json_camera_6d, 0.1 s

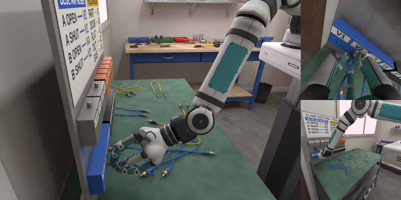R -91 172 542, -87 48 14, 5 -19 98, 12, tips 0 -13 147, 12 -4 147, 7 10 147, -10 14 148, -16 -5 147. Base. Camera 520, 1 -90 -45
{"arm": {"position": [-0.091, 0.172, 0.542], "rotation": [-0.495, -0.857, -0.142, 0.050, -0.192, 0.980], "gripper": 0.012, "thumb": [0.000, -0.013, 0.147], "index": [0.012, -0.004, 0.147], "middle": [0.007, 0.010, 0.147], "ring": [-0.010, 0.014, 0.148], "little": [-0.016, -0.005, 0.147]}, "base": [0.000, 0.000, 0.000]}

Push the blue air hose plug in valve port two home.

{"arm": {"position": [-0.096, 0.172, 0.542], "rotation": [-0.496, -0.857, -0.142, 0.050, -0.192, 0.980], "gripper": 0.000, "thumb": [0.000, 0.001, 0.139], "index": [-0.005, 0.001, 0.135], "middle": [-0.005, -0.007, 0.135], "ring": [0.002, -0.003, 0.135], "little": [0.003, 0.001, 0.135]}, "base": [0.000, 0.000, 0.000]}
